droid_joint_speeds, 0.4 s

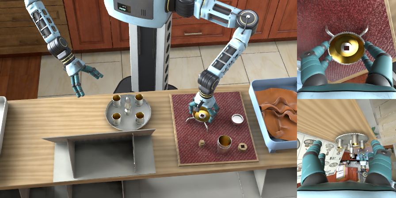R joints -67 131 41 114 140 -18 -150, 454 -78 111, 16 69 -71, -97 22 0, 112, tips 19 -66 131, 19 66 131, -19 66 131, -19 -66 131. L joints 84 90 -103 110 -97 73 -80, 377 436 52, 0 0 -100, -19 -98 0, 77, tips 19 47 131, 19 -46 131, -19 -45 131, -19 46 131. Torso joints 669. Base. Camera 1494 602 1525, -58 -22 -78, -36 93 0

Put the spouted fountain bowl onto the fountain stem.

[0.00, 0.00, 0.00, 0.00, 0.00, 0.00, 0.00, 0.00, 0.000, 0.000, 0.000, 0.000, 0.000, 0.000, 0.000, 0.000, 0.000, 0.000, 0.000, 0.000, 0.03, 0.02, 0.04, 0.03, 0.02, 0.07, 0.00, 0.45, 0.000, -0.002, 0.000, 0.000, 0.004, -0.001, 0.000, 0.004, -0.001, 0.000, -0.005, -0.001, 0.000, 0.000, 0.000, 0.000]
